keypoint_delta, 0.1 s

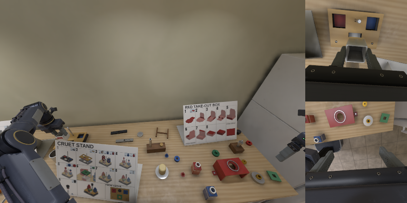R 532 405 200, 0 100 0, 100 0 1, 110. L -596 596 445, 6 100 6, 99 -6 9, 45. Base. Camera 744, 0 60 80, 100 0 0

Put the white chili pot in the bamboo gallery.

R500500500 L499535499489501502509499502 B500500500
